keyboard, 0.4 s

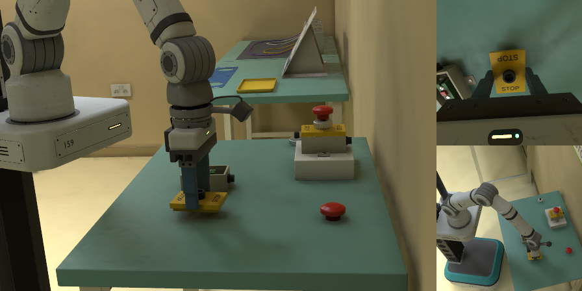R -57 347 936, 0 100 0, -26 0 -97, 57. Camera 382, -2 27 96, 100 7 0

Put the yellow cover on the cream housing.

> d5 r30 w68 q3 x10
